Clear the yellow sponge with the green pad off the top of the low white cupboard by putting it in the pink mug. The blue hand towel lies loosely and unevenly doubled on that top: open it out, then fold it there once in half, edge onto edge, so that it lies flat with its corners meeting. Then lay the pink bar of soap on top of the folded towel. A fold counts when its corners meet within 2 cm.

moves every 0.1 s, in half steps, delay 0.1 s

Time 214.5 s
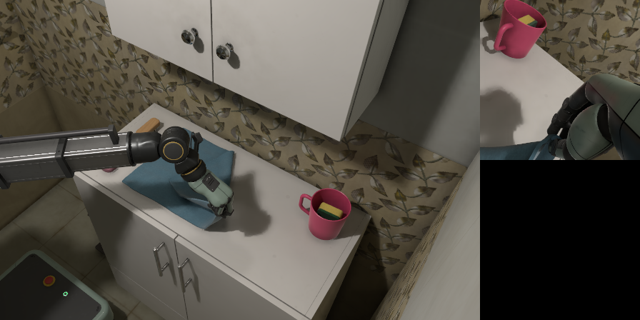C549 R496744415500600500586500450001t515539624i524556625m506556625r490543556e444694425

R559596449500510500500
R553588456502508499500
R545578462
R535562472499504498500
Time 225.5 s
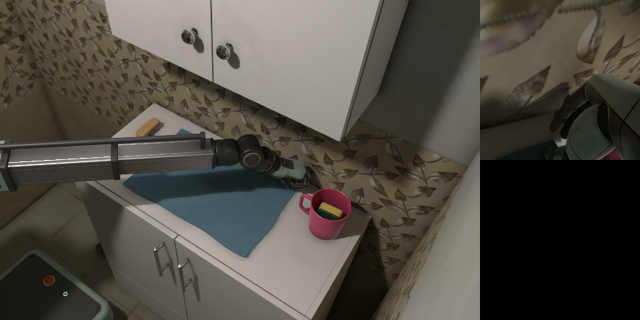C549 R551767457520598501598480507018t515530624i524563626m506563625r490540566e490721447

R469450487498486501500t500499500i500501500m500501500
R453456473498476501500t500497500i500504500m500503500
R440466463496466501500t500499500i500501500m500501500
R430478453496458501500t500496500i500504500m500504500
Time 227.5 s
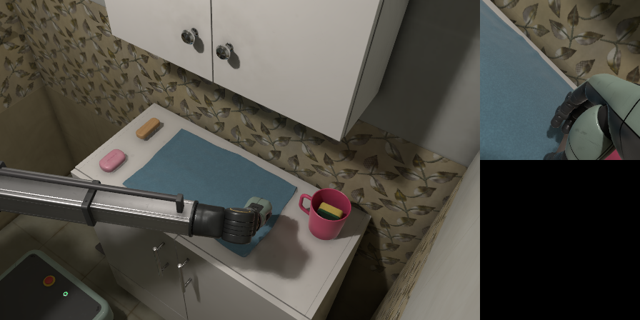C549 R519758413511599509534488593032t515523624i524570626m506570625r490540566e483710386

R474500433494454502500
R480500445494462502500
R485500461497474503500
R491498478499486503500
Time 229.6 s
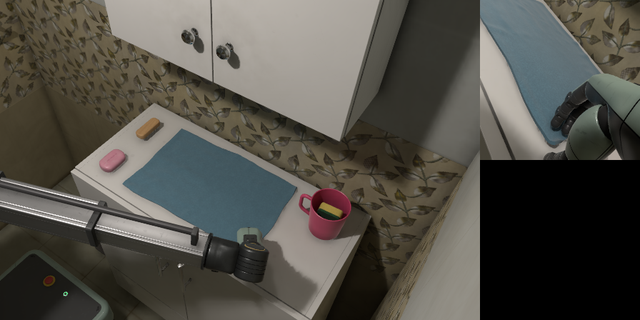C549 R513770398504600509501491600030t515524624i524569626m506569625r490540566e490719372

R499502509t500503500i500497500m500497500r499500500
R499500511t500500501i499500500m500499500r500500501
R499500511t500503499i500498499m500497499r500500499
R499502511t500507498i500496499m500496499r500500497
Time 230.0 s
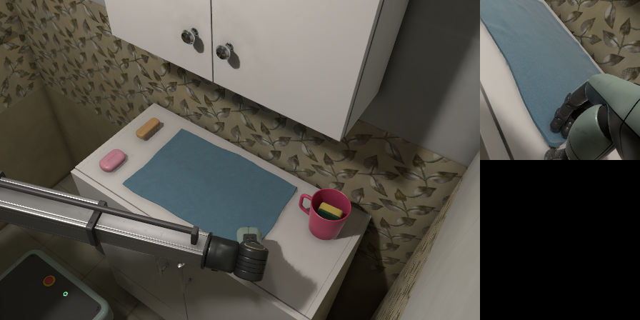C549 R513770399504600508501492600024t515527624i523566625m506566625r490540566e490720373

R499502511t501511497i500495499m500495498r500500497
R499500511r500500497
R499498511t501505499i500497500m500497500r500500497
R499498511t500503500m500498500
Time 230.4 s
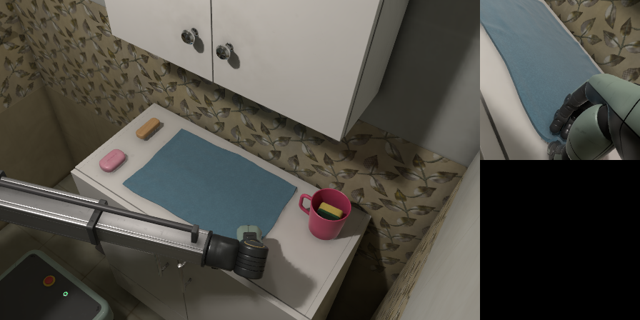C549 R513770400504600508501491600009t516537622i523561624m506561623r490540562e490720374

R499498511i500498500m500498500r500501497
R501498508t500503500i500498500m500498500r500501497
R500498506m500498500
R499498504t500503499i500498500m500497500r500501498
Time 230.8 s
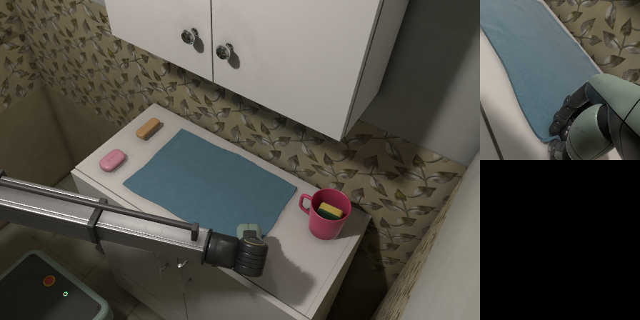C549 R513770402504600509501491600004t516540622i523558624m506559623r490541558e490720375

R496490506i500498500r500501498
R492478509t500503500
R487462513i500498500m500498500r500501499
R482450516t500504499
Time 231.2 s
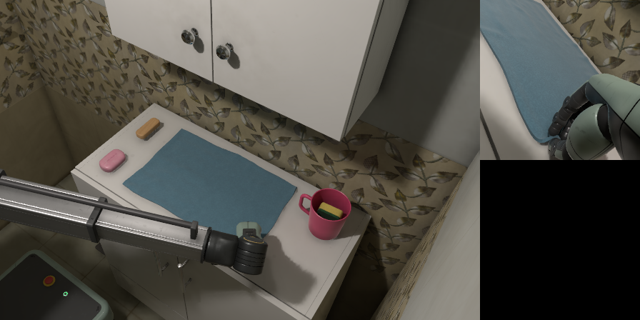C549 R512768402504600509501491600001t516541622i523557624m506557624r490542556e489719376

R482450516t500504499i499497499m500497499
R485456513t500505499i499496499m500496499
R492472509
hold
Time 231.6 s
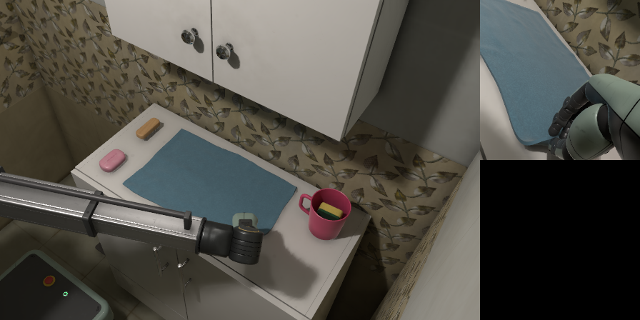C549 R510761404504600508501492600000t516541623i523556625m507556624r490543556e487712378

Rt500506498i500495499m499496499
R499498503
hold
Rt500507498
R497494503m500496498
R490484507499498498500
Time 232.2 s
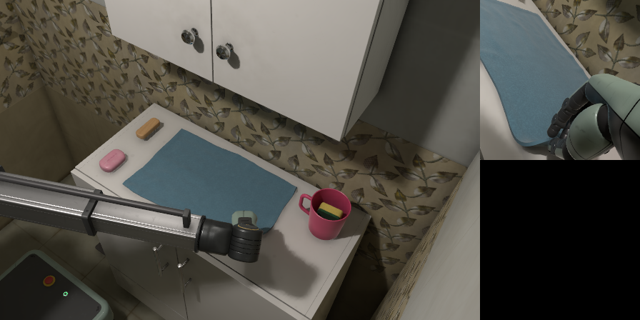C549 R509760405504600509501491600000t516540623i524555625m506555625r490543556e486711378

R480462515498494494500t500508497i499496498
R464438526497490490500
R452414534496486489500i499496499
R440396542498484486500m500496499
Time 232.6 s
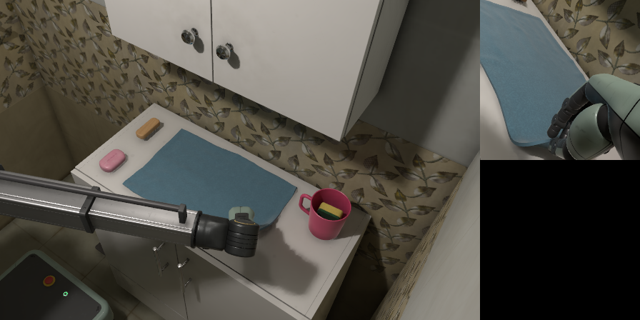C549 R507756406507599508498492600000t515541623i524553624m506555624r490543556e483707380

R435386546497482484500
R430382550497482484500
R430384556497480484500
R430388563497482484500
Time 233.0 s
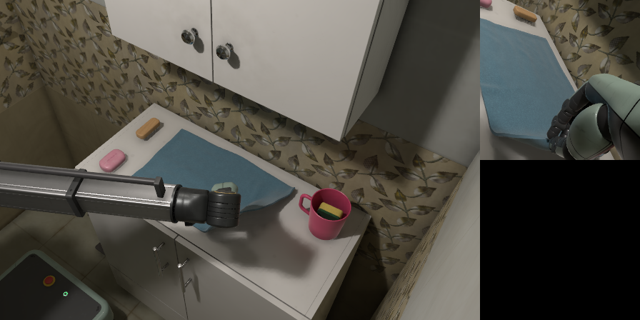C549 R497738413514599507488495599000t516543622i523552624m506554625r490543556e472692387

R428392571497482484500
R426396576498484486500
R423406581498482486500
R417418581498482486500
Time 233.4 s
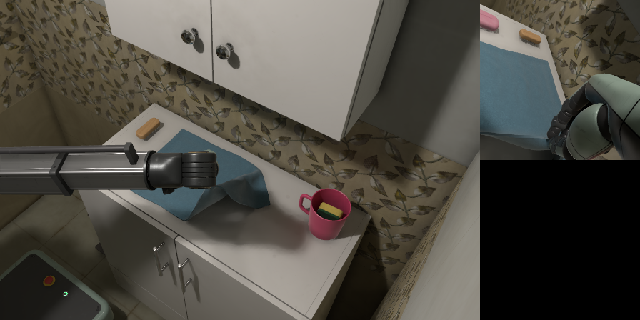C549 R486721424522597507478498597000t516543622i523552624m506554625r490543556e460676397

R411440581498482488500
R401466576497482490500
R394500570497480497500
R390528563495480504500
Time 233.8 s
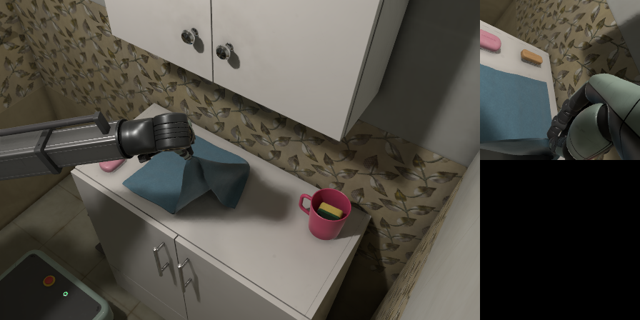C549 R472709437529595508468502595000t516543622i523552624m506554625r490543556e446666409

R389552555494478508500
R392568550493480511500
R395580545494480513500
R399588539492480515500m500496498
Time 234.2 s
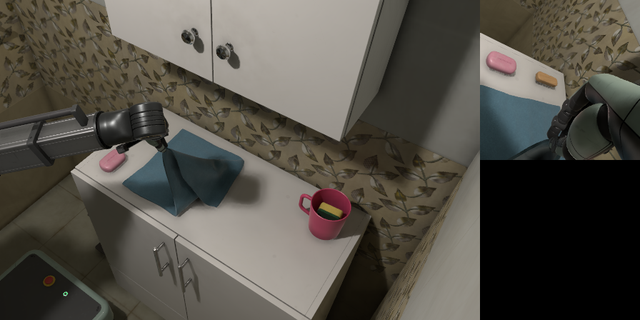C549 R454716446526596508457504590000t516543622i523552624m506554625r490543556e432672418

R406596535492480515500
R413602530491480518500
R423610527492480520500t500506498
R432616524490480520500
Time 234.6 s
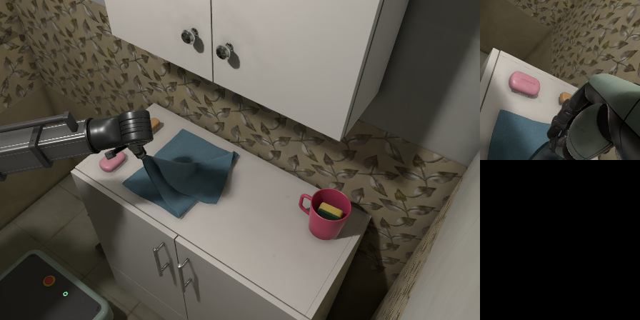C549 R438731452517598506447504585000t516543622i523552624m506554625r490543556e423684425

R445616520492482520500
R457612516492486520500i499498499
R470594510493490517500
R479572507494492513500
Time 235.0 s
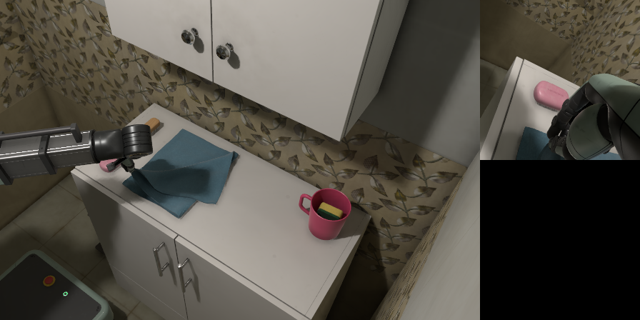C549 R428750455506600502439502579000t517543622i523552624m506554625r490543556e420700431

R489544504
R493522504
R499508503
hold
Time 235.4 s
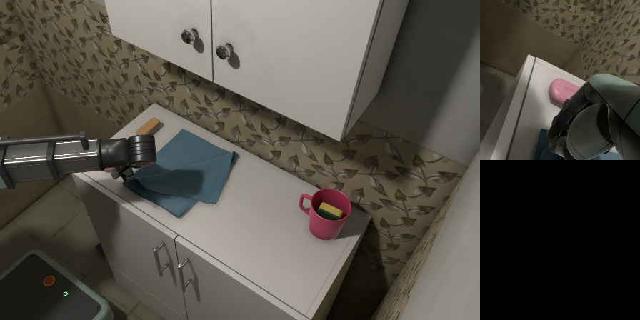C549 R425760456500600500436500577000t517543622i523552624m506554625r490543556e421709433

hold
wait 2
R496506501
R495514504
R489526506
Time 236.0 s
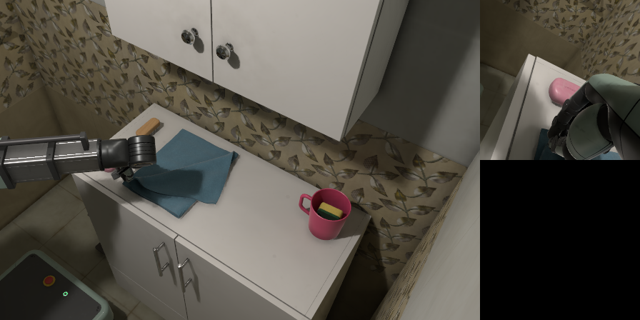C549 R425760456500600500436500577000t517543622i523552624m506554625r490543556e421709433

R488536508
R485536507
R487530506
R492516507t499502499i500501500m500498499r500499502
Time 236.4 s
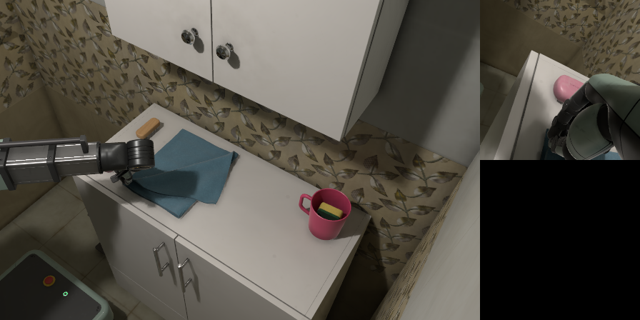C549 R423765457500600500436500577000t517543622i523552624m506554625r490543556e419713434

R492508509t499497501i501503501m500501500r500498506
R492500509t498490502i501508501m500507501r500498507
R492494509t498488502i501510501m500510501
R496484506t499489501r500499505
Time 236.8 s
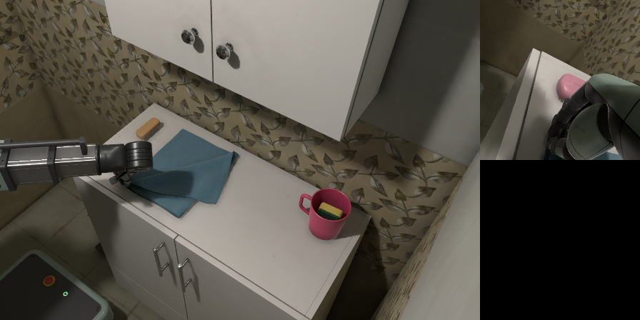C549 R422768458500600500436500577000t516540623i523555625m507556625r490541561e418715435

R501474504t500498500i500501500m500501500
R518462498501502502500t500498500i500501500m500501500
R537456492501504502500i500501500
R571462486503508501500t500496500i500504500m500504500
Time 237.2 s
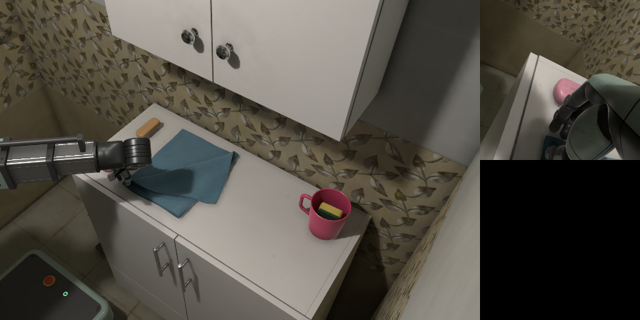C549 R421764458500600500436500577015t515532624i524562625m507562625r490540566e417712435

R596476478503512501500t500499500i500501500m500501500
R615488473505516503500t500496500i500504500m500504500
R626494472503516503500t500499500i500502500m500501500
R629494471505516503500t500495500i500505500m500505500
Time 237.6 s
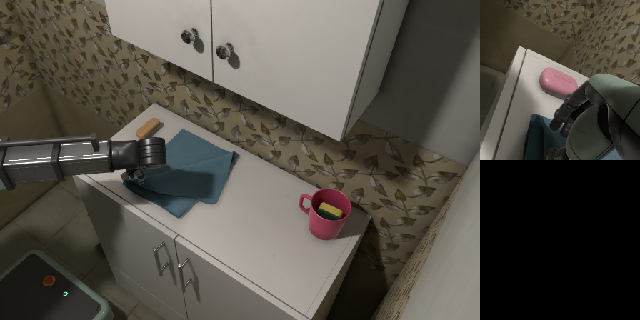C549 R434760455499600501440498580021t515529624i524565625m507565625r490540566e430709431

R630496473503516501500t500499500i500501500m500501500
R631496470504518501500t500496500i500503500m500503500
R629496471503518501500m500502500
R629496471504518501500
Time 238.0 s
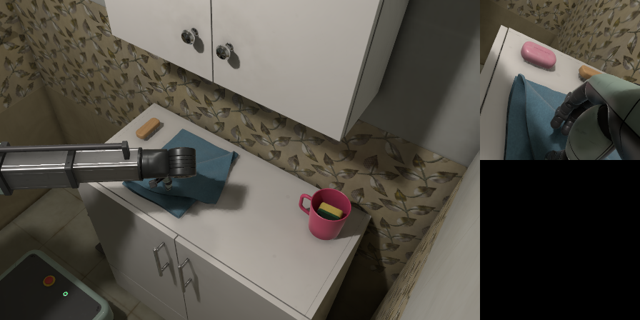C549 R455759450498600504448496585028t515525624i524568625m507568625r490540566e449709425

R629496471503516501500
R626496472503516501500
R617496473503514501500
R594496480503512501500
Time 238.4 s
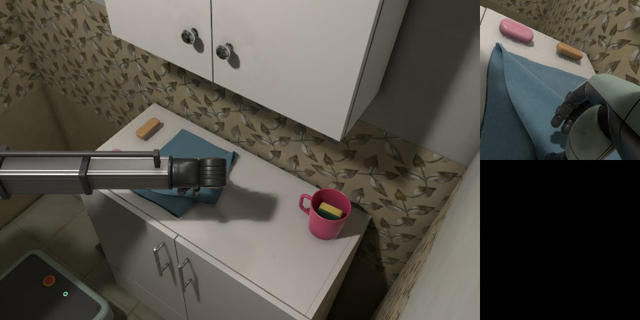C549 R476758446497600506457493590032t515523624i524570625m507570625r490540566e468709419

R568498484503510501500
R539498492
hold
hold
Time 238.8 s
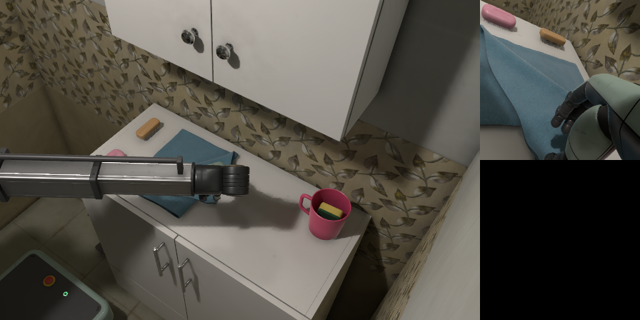C549 R490758442496600508462491592032t515523624i524570625m507570625r490540566e480710415

hold
R499508503
R499518503
R501536502
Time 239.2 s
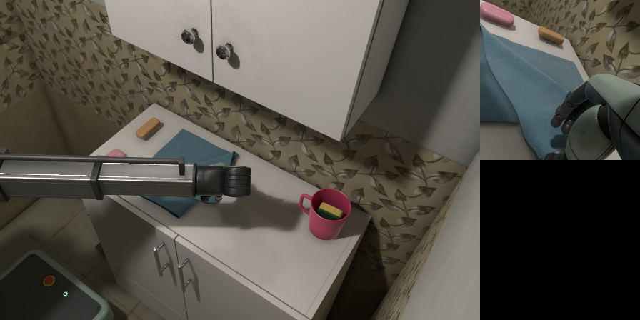C549 R490759442496600508463491592032t515523624i524570625m507570625r490540566e481710414

R501548502
R503552501
R501546502
R501534502
